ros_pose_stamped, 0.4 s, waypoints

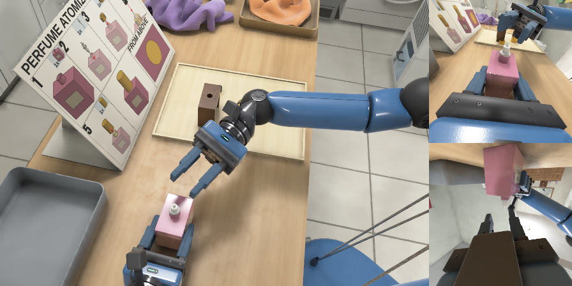R 544 60 120, 38 92 -9, -91 36 -20, 37. L 551 121 44, 5 -97 -24, -100 -5 0, 56. Base. Camera 423 382 703, 13 -58 -80, -96 -29 5
right_pose: {position: {x: 0.5444, y: 0.0596, z: 0.1196}, orientation: {x: -0.469, y: 0.570, z: 0.317, w: 0.596}}
right_gripper: {position: 0.0365}
left_pose: {position: {x: 0.5506, y: 0.1209, z: 0.0436}, orientation: {x: 0.571, y: -0.543, z: 0.445, w: 0.426}}
left_gripper: {position: 0.0564}
base: {forward: 0.0000, left: 0.0000, turn_left: 0.000}

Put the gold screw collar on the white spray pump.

right_pose: {position: {x: 0.5456, y: 0.0337, z: 0.1273}, orientation: {x: -0.563, y: 0.548, z: 0.293, w: 0.545}}
right_gripper: {position: 0.0415}
left_pose: {position: {x: 0.5505, y: 0.1207, z: 0.0433}, orientation: {x: 0.571, y: -0.543, z: 0.445, w: 0.426}}
left_gripper: {position: 0.0503}
base: {forward: 0.0002, left: -0.0001, turn_left: 0.000}
